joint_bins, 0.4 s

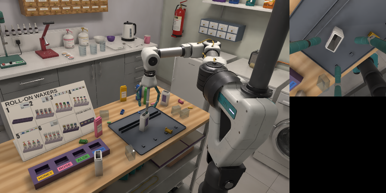R joints 88 116 -92 125 -92 86 48, 228 -482 164, 0 0 -100, -77 64 0, 81, tips 0 -47 200, 40 23 200, -40 24 200. Torso joints 439. Base. Camera 395 517 811, -13 -86 -49, -99 11 6

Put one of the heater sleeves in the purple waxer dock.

126 126 124 127 125 124 128 104 128 132 128 125 125 128 132 125 128 128 128 128 128
